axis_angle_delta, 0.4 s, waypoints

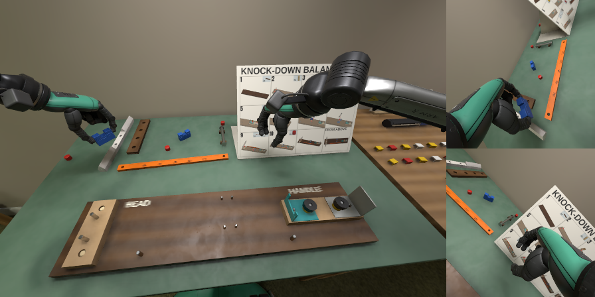R 464 -168 143, 1 1 -100, 96 27 1, 37, tips 15 21 124, 23 72 125, 7 73 125, -10 40 66, -21 39 59. L 519 300 138, 0 0 -100, -77 64 0, 28, tips 15 -17 124, 16 -75 125, 6 -45 63, -10 -43 56, -22 -42 51. Base. Head -5 38. Camera 144 -8 436, 69 -7 -72, -9 -100 1

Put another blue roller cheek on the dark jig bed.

right position: 6.3 15.2 -1.0; rotation: -0.04 0.00 1.00 12.9; gripper: 3.5; thumb: 0.0 0.2 0.0; index: 0.0 -0.1 0.0; middle: 0.0 -0.1 0.0; ring: 0.0 0.0 0.0; little: 0.0 0.0 0.0
left position: 0.1 0.0 -0.1; gripper: 1.3; thumb: 0.1 -1.3 -0.2; index: 0.1 1.3 -0.2; middle: 0.0 0.0 0.1; ring: -0.1 0.1 0.0; little: 0.1 0.1 0.0
base: 0.0 0.0 0.0
